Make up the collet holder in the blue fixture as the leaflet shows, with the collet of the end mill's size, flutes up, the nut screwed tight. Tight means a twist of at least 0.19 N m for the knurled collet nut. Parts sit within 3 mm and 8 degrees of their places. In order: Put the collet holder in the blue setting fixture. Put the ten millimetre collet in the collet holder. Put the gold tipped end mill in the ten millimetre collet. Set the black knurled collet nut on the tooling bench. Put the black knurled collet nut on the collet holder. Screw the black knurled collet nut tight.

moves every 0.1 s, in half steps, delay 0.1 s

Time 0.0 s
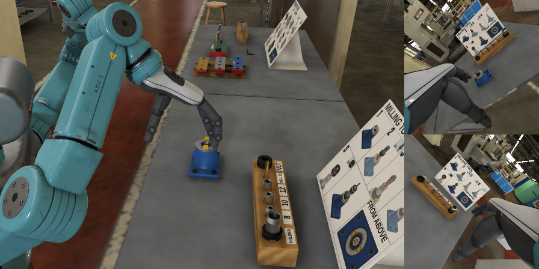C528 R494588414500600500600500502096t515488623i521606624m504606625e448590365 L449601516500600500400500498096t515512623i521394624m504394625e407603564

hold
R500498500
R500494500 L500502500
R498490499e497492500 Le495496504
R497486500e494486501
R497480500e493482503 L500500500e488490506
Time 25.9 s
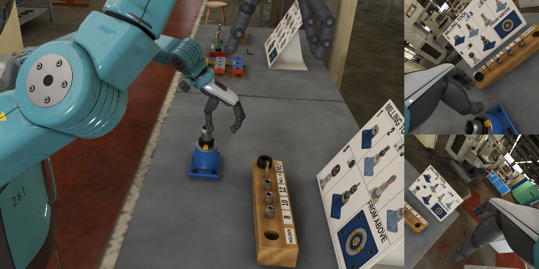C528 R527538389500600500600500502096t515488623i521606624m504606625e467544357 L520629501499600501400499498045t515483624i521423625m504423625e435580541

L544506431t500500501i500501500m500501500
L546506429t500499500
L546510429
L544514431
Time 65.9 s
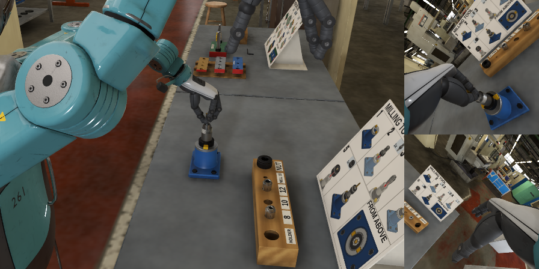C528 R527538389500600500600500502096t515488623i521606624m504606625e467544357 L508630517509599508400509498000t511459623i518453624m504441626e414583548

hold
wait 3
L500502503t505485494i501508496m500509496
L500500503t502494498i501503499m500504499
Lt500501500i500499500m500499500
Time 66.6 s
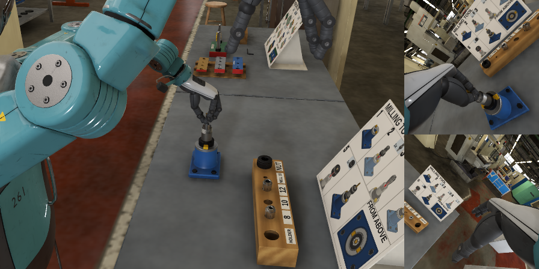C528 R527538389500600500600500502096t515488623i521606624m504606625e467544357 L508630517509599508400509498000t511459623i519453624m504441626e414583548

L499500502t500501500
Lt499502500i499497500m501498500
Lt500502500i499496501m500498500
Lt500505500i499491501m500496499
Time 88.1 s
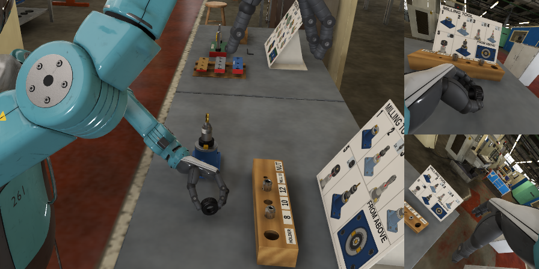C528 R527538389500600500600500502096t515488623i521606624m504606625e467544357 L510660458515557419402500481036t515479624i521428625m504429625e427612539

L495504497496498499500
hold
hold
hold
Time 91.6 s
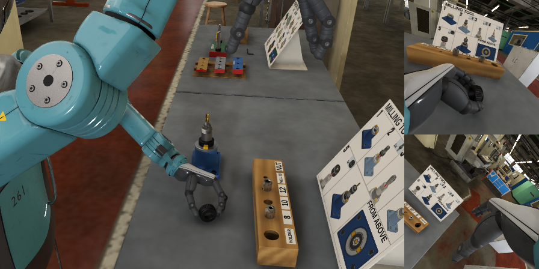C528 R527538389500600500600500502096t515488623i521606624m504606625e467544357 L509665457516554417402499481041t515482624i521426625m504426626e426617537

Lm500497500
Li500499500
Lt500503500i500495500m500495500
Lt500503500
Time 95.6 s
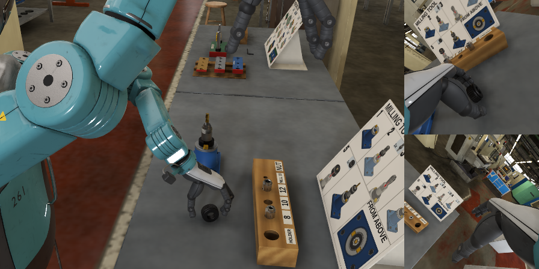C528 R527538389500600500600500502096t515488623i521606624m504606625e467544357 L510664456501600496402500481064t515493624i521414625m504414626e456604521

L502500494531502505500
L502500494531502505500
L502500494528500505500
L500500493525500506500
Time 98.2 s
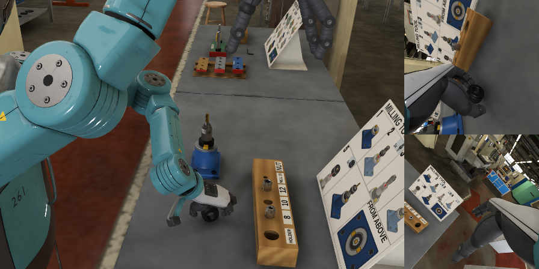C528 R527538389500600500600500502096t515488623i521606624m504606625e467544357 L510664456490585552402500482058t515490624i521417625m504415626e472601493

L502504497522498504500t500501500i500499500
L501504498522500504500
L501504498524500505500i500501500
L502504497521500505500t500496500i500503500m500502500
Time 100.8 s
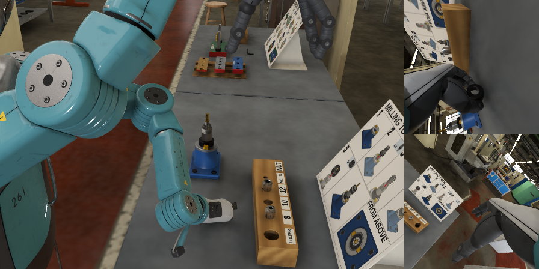C528 R527538389500600500600500502096t515488623i521606624m504606625e467544357 L511664456484561577402500480041t515480624i521425625m504423625e474604477

hold
Lt501484497i499513498m500506499
Lt502484497
hold
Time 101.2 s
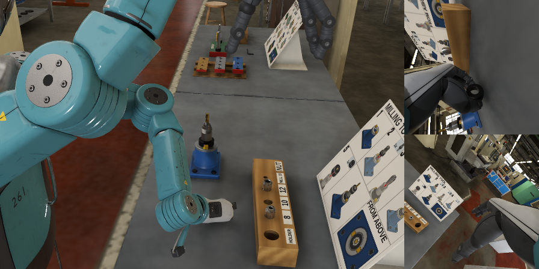C528 R527538389500600500600500502096t515488623i521606624m504606625e467544357 L511664456484561577402500480036t515478624i521426625m504427624e474604477

hold
hold
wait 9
L500496500
L500494500
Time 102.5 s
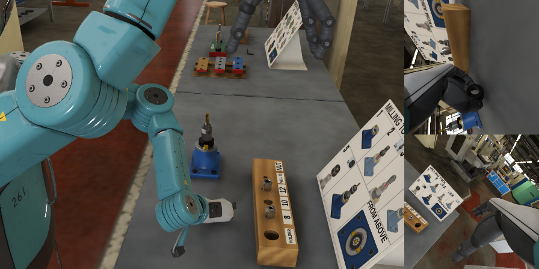C528 R527538389500600500600500502096t515488623i521606624m504606625e467544357 L511664456484561577402500480036t515478624i521427626m503427625e474604477

L500488500
L500486500
L500488500
L500492500
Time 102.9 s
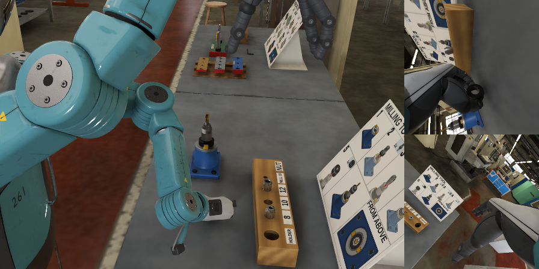C528 R527538389500600500600500502096t515488623i521606624m504606625e467544357 L511662456485562577402500480036t515478624i521427626m503427625e474602477

hold
hold
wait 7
Lt500484496i500512497m501504499
hold
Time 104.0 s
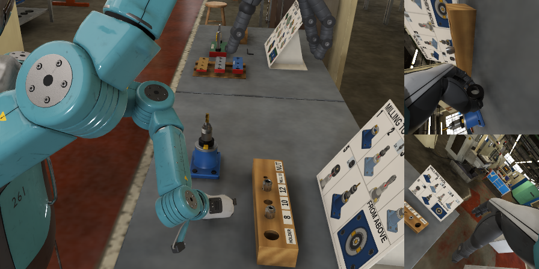C528 R527538389500600500600500502096t515488623i521606624m504606625e467544357 L511661456484561577402500480036t515478624i521427626m504427625e474602477

hold
hold
L500496500
L500494503
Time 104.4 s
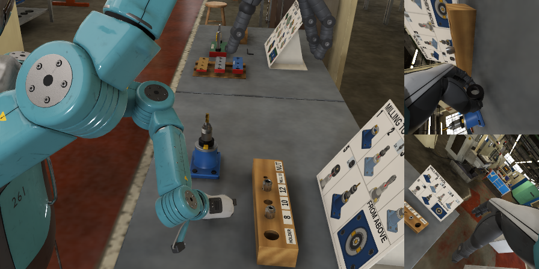C528 R527538389500600500600500502096t515488623i521606624m504606625e467544357 L511661456484561577402500480036t514478624i522427625m504427625e474602477

L501488506498498496500
L500484507496496495500e502484511
L499480512493496495500e503480517
L500480514492496494500e501478523
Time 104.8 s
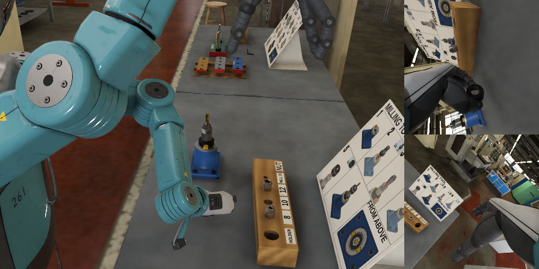C528 R527538389500600500600500502096t515488623i521606624m504606625e467544357 L511659457485563576402502478036t514478624i522427625m504427625e475599480

L500476517491494491500t502483496e501478526
L499472519491492491500e500472532
L498470520489492492500e498472533
L498466523488492489500e496470536
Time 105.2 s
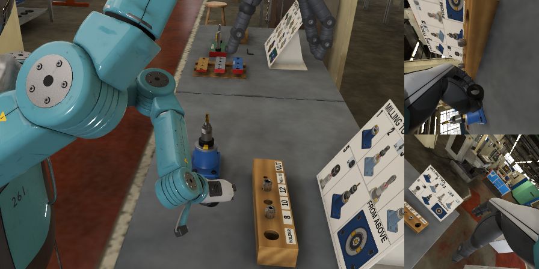C528 R527538389500600500600500502096t515488623i521606624m504606625e467544357 L511655460485568571403506475036t515478624i522427625m504427625e475596484

L499466526487490488500e496464536
L500466527487490488500e495458538
L499464529485490487500e492456539
L498464530485488487500e489452539
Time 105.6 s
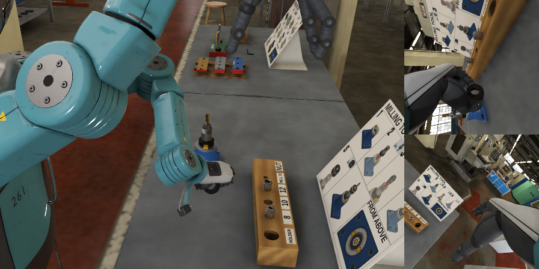C528 R527538389500600500600500502096t515488623i521606624m504606625e467544357 L511647466488577562406512467036t515478624i522427625m504427625e474586494

L497464532483488486500e485452541
L493466534483488486500t503483496e481454543
L494466535482488484500e477456545
L496466536482488484500e475456541
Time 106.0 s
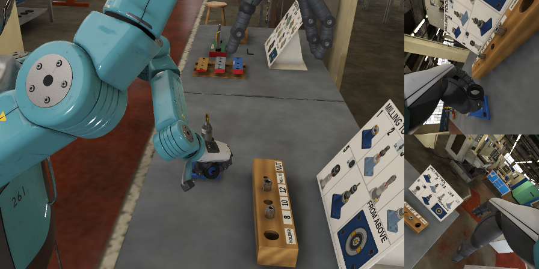C528 R527538389500600500600500502096t515488623i521606624m504606625e467544357 L510641471491585552410516459036t515478624i522427625m504427625e471578501

L497464535482486484500e471454543
L496466536480486483500e467460546
L498468538481486482500e465472549
L498472540481486482500
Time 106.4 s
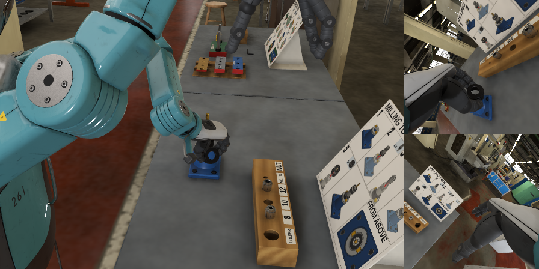C528 R527538389500600500600500502096t515488623i521606624m504606625e467544357 L510633479499593537418520446036t516478624i522427625m504427625e463568513

L498472540480486483500
L497476542480486483500
L495478541481486482500
L495478541480486480500
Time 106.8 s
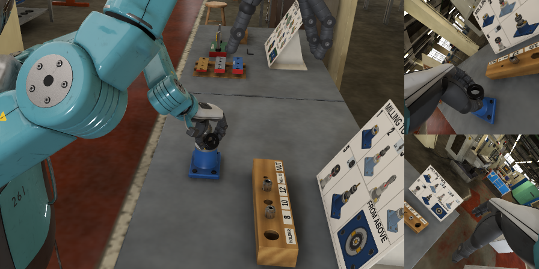C528 R527538389500600500600500502096t515488623i521606624m504606625e467544357 L510629487506597525426522437036t516478624i522427625m504427625e457568522

L496478539480486480500
L496480539480486483500
L498482538480488483500
L496484536480488483500
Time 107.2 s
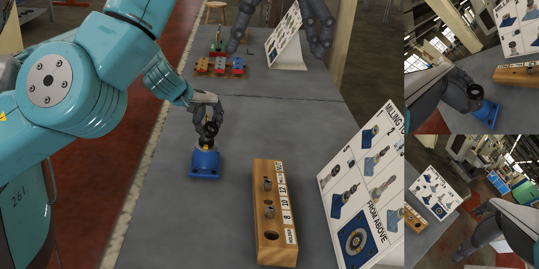C528 R527538389500600500600500502096t515488623i521606624m504606625e467544357 L509624495518598512436521426036t516478624i522427625m504427625e447570532

L496486536481486482500
L496486536481486482500
L494490535482488484500
L493492534483488486500
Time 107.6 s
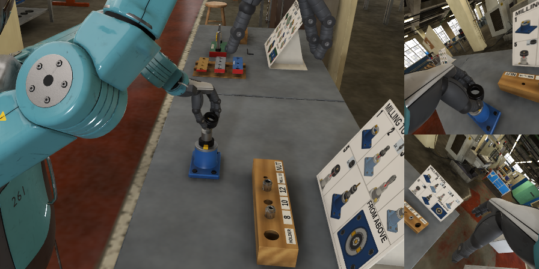C528 R527538389500600500600500502096t515488623i521606624m504606625e467544357 L509621502530595500446517418036t516478624i522427625m504427625e437573539

L494494533483488486500
L495494531483490486500
L496496529484490484500
L497496528486490485500
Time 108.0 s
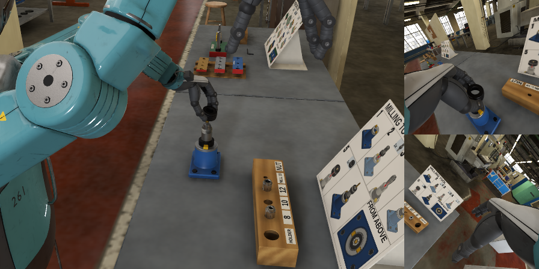C528 R527538389500600500600500502096t515488623i521606624m504606625e467544357 L508620508540591491454511412036t516478624i522427625m504427625e427577544

L496496527487490488500
L497498525488492489500
L496500522488492489500
L496500519490492490500
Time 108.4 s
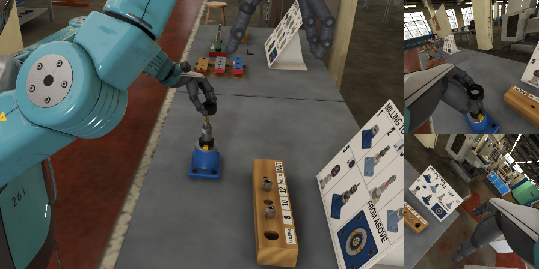C528 R527538389500600500600500502096t515488623i521606624m504606625e467544357 L508619514549586485461506408036t516478624i522427625m504427625e420580546

L497498518490494493500
L498500513492496494500
L499500512495496494500
L499500509495496494500
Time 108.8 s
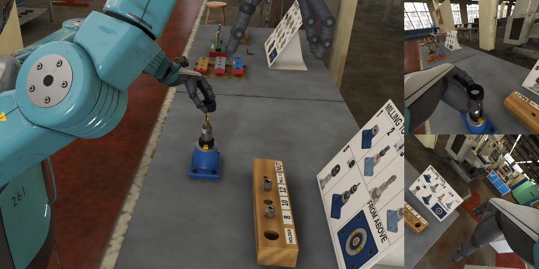C528 R527538389500600500600500502096t515488623i521606624m504606625e467544357 L508619518556581481466501406036t516478624i522427625m504427625e415582548

L500500507
L499500504
L499500502498500499500
hold
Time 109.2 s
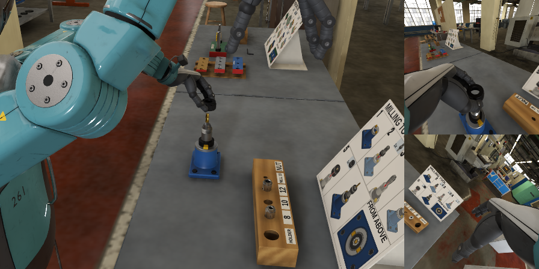C528 R527538389500600500600500502096t515488623i521606624m504606625e467544357 L508619519558579480468500405036t516478624i522427625m504427625e413582548

L500500500500500500500
hold
hold
hold
hold
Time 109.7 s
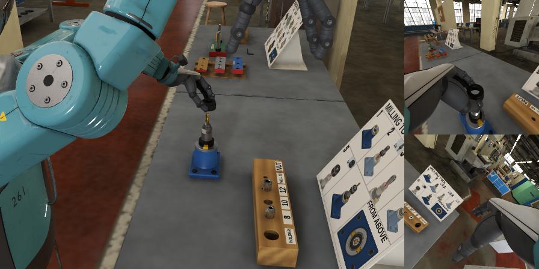C528 R527538389500600500600500502096t515488623i521606624m504606625e467544357 L508619519558579480468500405036t516478624i522427625m504427625e413582548

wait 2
L498502499
L497506498
L497510498
L497508498
L498506499
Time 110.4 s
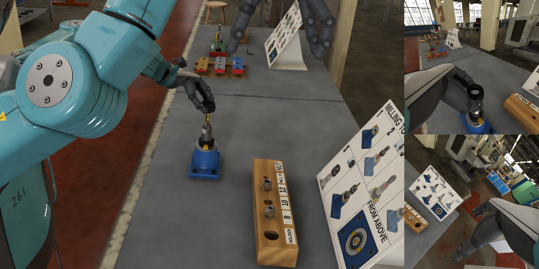C528 R527538389500600500600500502096t515488623i521606624m504606625e467544357 L507621518558579480468500405036t516478624i522427625m504427625e413582548

L498506499
L499510502
L499512502
L499516502
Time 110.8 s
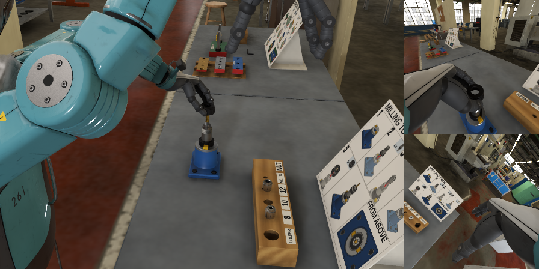C528 R527538389500600500600500502096t515488623i521606624m504606625e467544357 L507623519558579480468500405036t516478624i522427625m504427625e413583548

L500518500
L500518500
L500518500
L500518500
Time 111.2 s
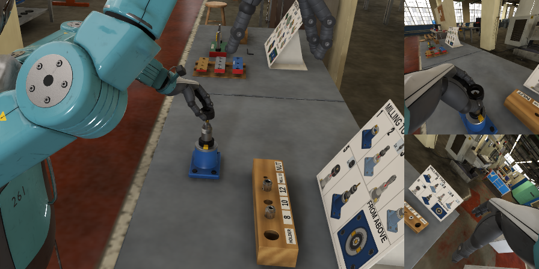C528 R527538389500600500600500502096t515488623i521606624m504606625e467544357 L507626519558579480468500405036t516478624i522427625m504427625e413583548

L500518500
L500516500
L500514500
L500510500
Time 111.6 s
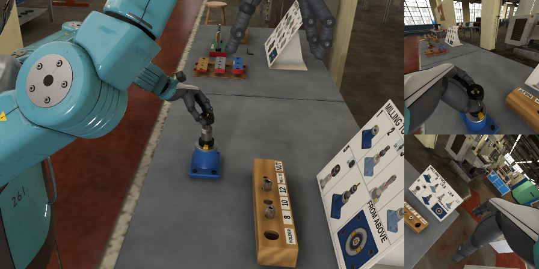C528 R527538389500600500600500502096t515488623i521606624m504606625e467544357 L507630519558579480468500405036t516478624i522427625m504427625e413584548

L500506500
hold
hold
L500500500
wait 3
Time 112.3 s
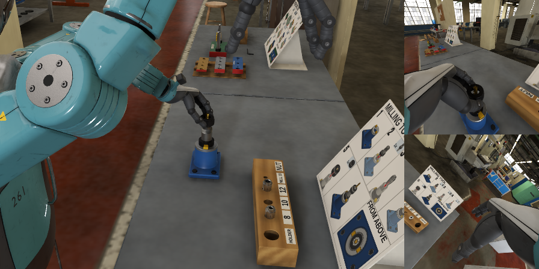C528 R527538389500600500600500502096t515488623i521606624m504606625e467544357 L507631519558579480468500405036t516478624i522427625m504427625e414584548

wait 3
L500502500
L502504501
L502506501
L500508500
L498508499
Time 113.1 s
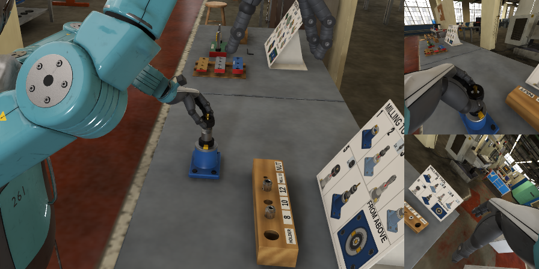C528 R527538389500600500600500502096t515488623i521606624m504606625e467544357 L507633519558579480468500405036t516478624i522427625m504427625e414584548

L500508497
L501508498
L502508501
hold
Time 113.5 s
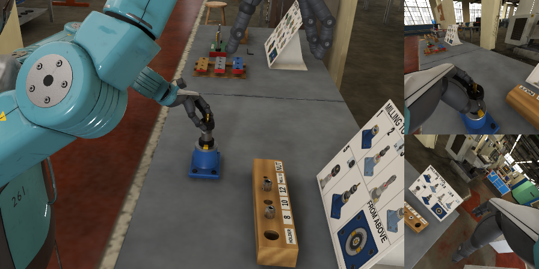C528 R527538389500600500600500502096t515488623i521606624m504606625e467544357 L508634519558579480468500405036t516478624i522427625m504427625e415585548

L499502502
L500502500
L500504500
hold
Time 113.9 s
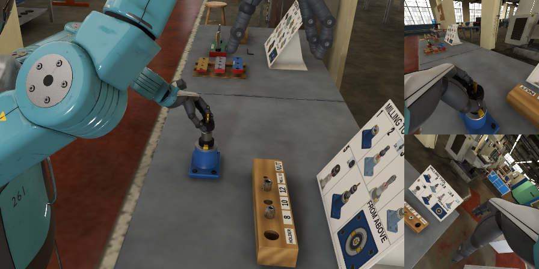C528 R527538389500600500600500502096t515488623i521606624m504606625e467544357 L508635519558579480468500405036t516478624i522427625m504427625e415585548

L498502499
hold
hold
hold
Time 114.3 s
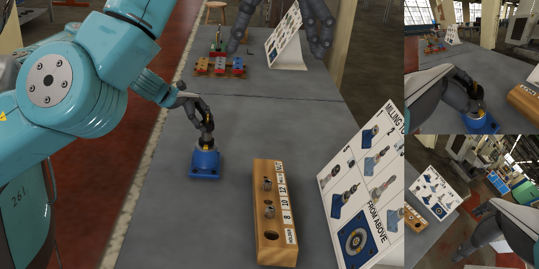C528 R527538389500600500600500502096t515488623i521606624m504606625e467544357 L507635519558579480468500405036t516478624i522427625m504427625e415585548

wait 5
Lt502484497i499513497
L500502500
L500504500
L501504498
hold
hold
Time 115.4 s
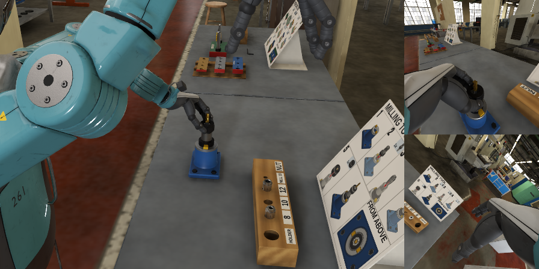C528 R527538389500600500600500502096t515488623i521606624m504606625e467544357 L507636519558579480468500405036t516478624i521427625m504427625e415585548

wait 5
L501500498500504500500
L500500500500510500500
L502500501500518500500
L502500501500522500500
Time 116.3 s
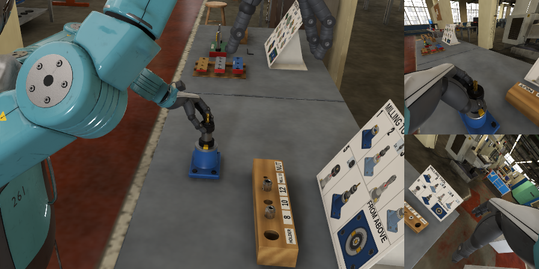C528 R527538389500600500600500502096t515488623i521606624m504606625e467544357 L508636519556579476461500408036t516478624i521427625m504427625e412585548

L502500501500528500500
L503500502500534500500
L502500504500536500500
L502500504500536500500
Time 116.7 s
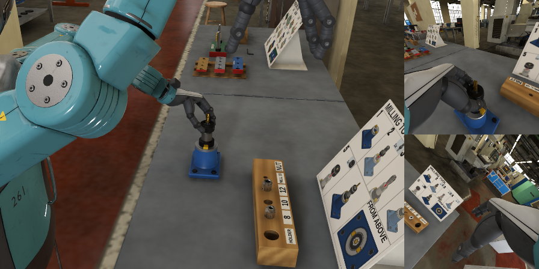C528 R527538389500600500600500502096t515488623i521606624m504606625e467544357 L508636519550579465444499417036t516478624i521427625m504427625e407586549

L502500504500536500500
L500500503500536500500
L500500503500534500500
L502500501500534500500
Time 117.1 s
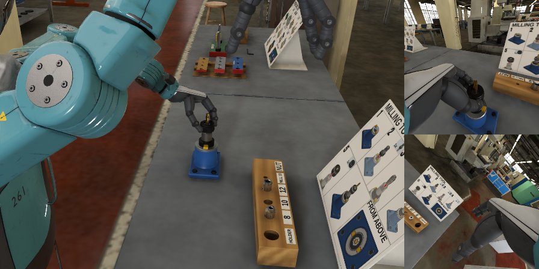C528 R527538389500600500600500502096t515488623i521606624m504606625e467544357 L508636519538579452422499437036t516478624i521427625m504427625e401586549

L502502501500536500500
L502502504500536500500
L502502504500536500500
L503502502500536500500
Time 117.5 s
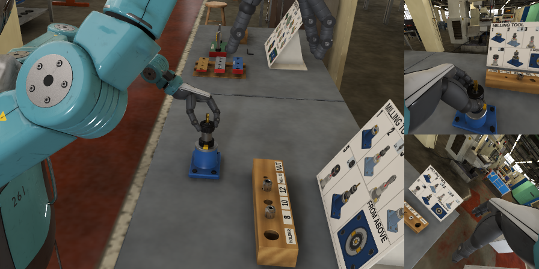C528 R527538389500600500600500502096t515488623i521606624m504606625e467544357 L508636519525579444409499459036t517478624i521427625m504427625e403586549

L503502502500536500500
L503502502500536500500t499484496
L502500501500536500500
L503500500500536500500
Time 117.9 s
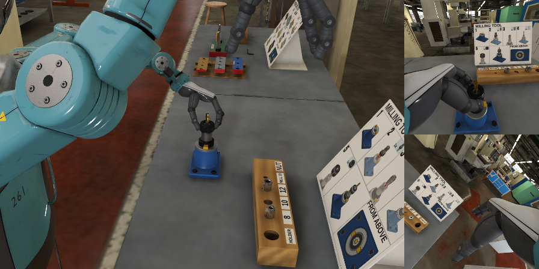C528 R527538389500600500600500502096t515488623i521606624m504606625e467544357 L508636519512579440402499480036t517478624i521427625m504428625e407586549

L504502501500538500500
L504502501500538500500e546492494
L504500501500536500500
L504500501502534501500
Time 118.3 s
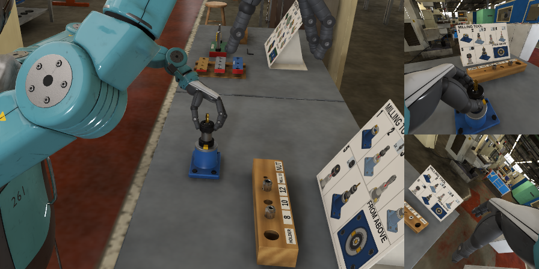C528 R527538389500600500600500502096t515488623i521606624m504606625e467544357 L509636519493579439401499510036t516478624i521427625m504428625e418584547

L503500500501530498500
L503500500501526498500
L502500501500520500500
L502500501500514500500
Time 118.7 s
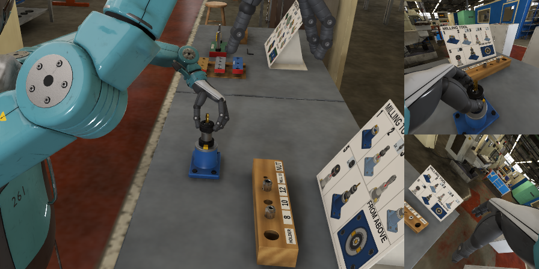C528 R527538389500600500600500502096t515488623i521606624m504606625e467544357 L509636519482579441404500529036t516478624i521427625m504427625e426585545

L499500502500508500500
hold
L499500502
hold
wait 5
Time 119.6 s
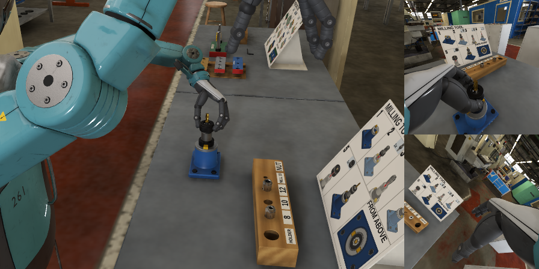C528 R527538389500600500600500502096t515488623i521606624m504606625e467544357 L509636519480579442405500532036t516478624i521427625m504427625e428585544

hold
Lt500488498i499510498m500503500
Lt500496500i500503500m500501500
Lt500501500i500499500m500499500
Lt500501500i500499500
Lt500502500i500499500m500498500
Lt500502500i500498500m500498500
L500498500t500506500i500495500m500494500
Lt500508500i500492500m500493500
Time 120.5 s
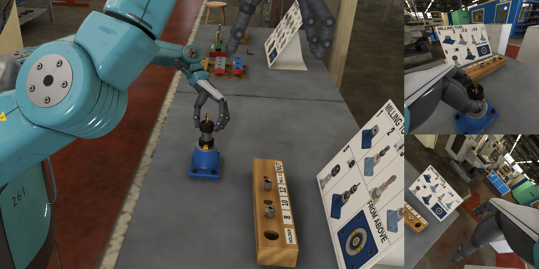C528 R527538389500600500600500502096t515488623i521606624m504606625e467544357 L509636520480579442405500532042t516481625i521423626m504424625e428585544

Li500495500
hold
Lt499502500
hold
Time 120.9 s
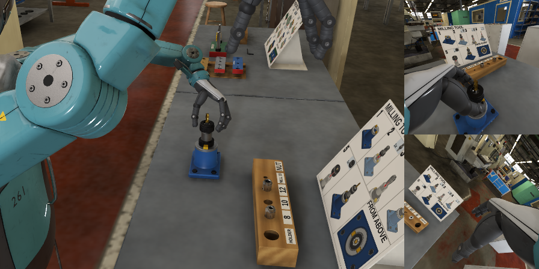C528 R527538389500600500600500502096t515488623i521606624m504606625e467544357 L509636520480579442405500532056t515489625i522417626m504418625e428585544

hold
L500500500503496500500
L498500499504492498500
L498498499506486499500
L498498499508482499500
